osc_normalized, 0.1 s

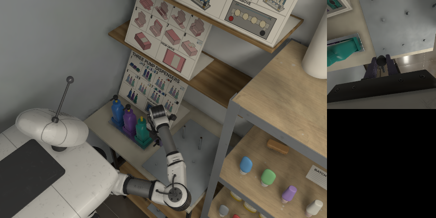R 581 -41 183, 0 0 -100, 0 -100 0, 26. Base. Camera 5 -603 1423, 46 43 -78, 67 -74 -1

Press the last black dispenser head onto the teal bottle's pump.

[0.029, 0.119, 0.086, -0.003, 0.001, -0.007, 1.00, 0.000, 0.000, 0.000]
